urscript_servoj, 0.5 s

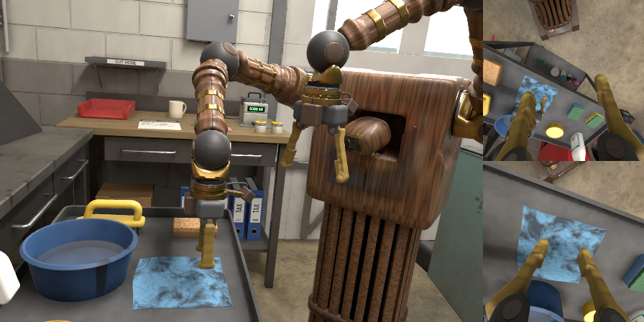R joints 108 18 44 79 -61 -56 87, 544 -160 891, 0 0 -100, 67 74 0, 51. L joints 146 -8 38 92 -18 -57 46, 430 -6 1079, 0 0 -100, 0 100 0, 100. Torso joints 414. Camera 1073 293 1265, -78 -57 -25, -60 80 8
servoj([1.8905, 0.3176, 0.7651, 1.3752, -1.0718, -0.9837, 1.5176]) # right
rq_move(125) # right
servoj([2.5522, -0.1421, 0.6551, 1.6068, -0.3136, -0.9893, 0.8015]) # left
rq_move(0) # left
set_torso([0.414])

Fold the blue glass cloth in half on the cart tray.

servoj([1.7486, 0.3156, 0.7509, 1.1815, -1.0565, -0.9507, 1.3454]) # right
